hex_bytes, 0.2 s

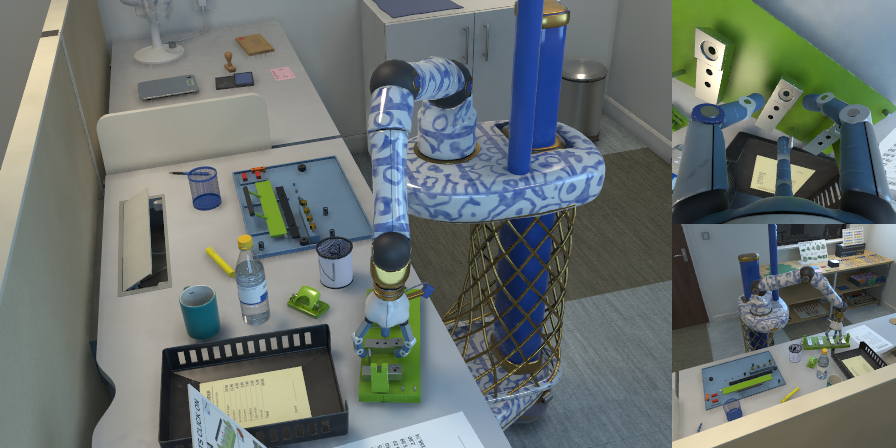R 33 1054 1184, -7 99 11, -9 10 -99, 60, tips 0 -34 147, 28 17 147, -42 23 147. Base. Camera 1106, -3 54 84, 100 6 0

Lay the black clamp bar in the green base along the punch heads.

7F37EA72D800800800A1980080080080F8038068CF793803800800800
